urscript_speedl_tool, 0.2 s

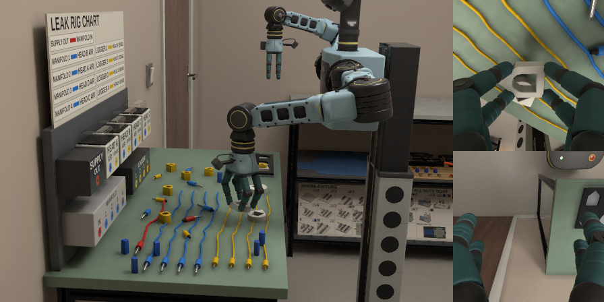R 186 255 2163, 0 100 0, -7 0 -100, 112, tips 19 -66 131, 19 66 131, -19 66 131, -19 -66 131. L 46 487 1347, 0 100 0, -58 0 81, 32, tips 19 24 130, 19 -25 131, -19 -25 131, -19 25 131. Base. Camera 542, 0 25 97, 100 -2 0

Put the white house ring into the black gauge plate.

speedl(in_tool([0.000, 0.000, 0.000, 0.00, 0.00, 0.00]), a=5) # right
rq_move(0) # right
set_thumb([0.000, 0.000, 0.000]) # right
set_index([0.000, 0.000, 0.000]) # right
set_middle([0.000, 0.000, 0.000]) # right
set_ring([0.000, 0.000, 0.000]) # right
speedl(in_tool([-0.190, 0.182, -0.045, 0.01, -0.03, -0.39]), a=5) # left
rq_move(216) # left
set_thumb([0.000, 0.000, 0.000]) # left
set_index([0.000, 0.000, 0.000]) # left
set_middle([0.000, 0.000, 0.000]) # left
set_ring([0.000, 0.000, 0.000]) # left
set_base([0.000, 0.000, 0.00])
